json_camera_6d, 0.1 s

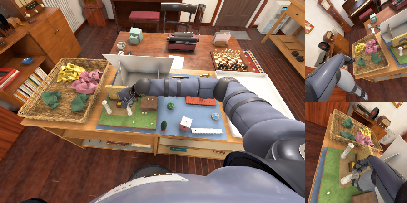R -139 16 676, -4 59 81, -82 -49 31, 14, tips 14 32 124, 24 62 125, 6 61 124, -10 43 56, -22 42 51. L -523 -12 301, 0 56 83, 20 81 -55, 96, tips 15 12 123, 21 -106 124, 4 -106 125, -13 -107 122, -28 -104 102. Base. Head -11 56. Camera 708, 0 -56 -83
{"right": {"position": [-0.139, 0.016, 0.676], "rotation": [-0.575, 0.646, -0.503, -0.817, -0.486, 0.309], "gripper": 0.014, "thumb": [0.014, 0.032, 0.124], "index": [0.024, 0.062, 0.125], "middle": [0.006, 0.061, 0.124], "ring": [-0.010, 0.043, 0.056], "little": [-0.022, 0.042, 0.051]}, "left": {"position": [-0.523, -0.012, 0.301], "rotation": [0.980, -0.165, 0.110, 0.198, 0.813, -0.547], "gripper": 0.096, "thumb": [0.015, 0.012, 0.123], "index": [0.021, -0.106, 0.124], "middle": [0.004, -0.106, 0.125], "ring": [-0.013, -0.107, 0.122], "little": [-0.028, -0.104, 0.102]}, "base": [0.000, 0.000, 0.000], "head": [-0.200, 0.979]}

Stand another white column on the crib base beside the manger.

{"right": {"position": [-0.139, 0.018, 0.677], "rotation": [-0.574, 0.646, -0.503, -0.818, -0.486, 0.308], "gripper": 0.000, "thumb": [0.016, 0.045, 0.120], "index": [0.023, 0.055, 0.123], "middle": [0.006, 0.056, 0.123], "ring": [-0.010, 0.044, 0.056], "little": [-0.021, 0.042, 0.051]}, "left": {"position": [-0.523, -0.012, 0.301], "rotation": [0.980, -0.165, 0.110, 0.198, 0.813, -0.547], "gripper": 0.096, "thumb": [0.015, 0.012, 0.123], "index": [0.021, -0.106, 0.124], "middle": [0.004, -0.106, 0.125], "ring": [-0.013, -0.107, 0.122], "little": [-0.028, -0.104, 0.102]}, "base": [0.000, 0.000, 0.000], "head": [-0.201, 0.979]}
